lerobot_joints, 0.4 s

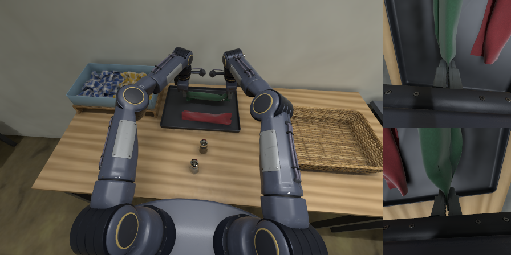R joints -6 78 18 25 -46 83 -71, 702 -136 78, 5 -13 -99, 100 -2 5, 4. L joints 0 79 45 30 -66 83 -67, 698 99 77, 7 0 -100, -100 1 -7, 3. Torso joints 569. Base. Head 5 55. Camera 47 6 712, 57 5 -82, 9 -100 0
{"right_j1.pos": -5.5, "right_j2.pos": 78.1, "right_j3.pos": 18.4, "right_j4.pos": 24.7, "right_j5.pos": -46.0, "right_j6.pos": 82.7, "right_j7.pos": -71.5, "right_grip.pos": 4, "left_j1.pos": 0.0, "left_j2.pos": 79.3, "left_j3.pos": 45.4, "left_j4.pos": 30.1, "left_j5.pos": -65.8, "left_j6.pos": 83.1, "left_j7.pos": -67.1, "left_grip.pos": 3, "t1.pos": 569.0, "forward.pos": 0.0, "left.pos": 0.0, "turn_left.pos": 0.0, "pan.pos": 4.9, "tilt.pos": 55.0}

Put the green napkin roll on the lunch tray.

{"right_j1.pos": -5.1, "right_j2.pos": 80.6, "right_j3.pos": 18.0, "right_j4.pos": 22.9, "right_j5.pos": -46.3, "right_j6.pos": 80.0, "right_j7.pos": -71.7, "right_grip.pos": 4, "left_j1.pos": 0.6, "left_j2.pos": 81.1, "left_j3.pos": 44.7, "left_j4.pos": 29.9, "left_j5.pos": -66.2, "left_j6.pos": 79.5, "left_j7.pos": -67.1, "left_grip.pos": 3, "t1.pos": 569.0, "forward.pos": 0.0, "left.pos": -0.1, "turn_left.pos": 0.0, "pan.pos": 5.0, "tilt.pos": 55.0}
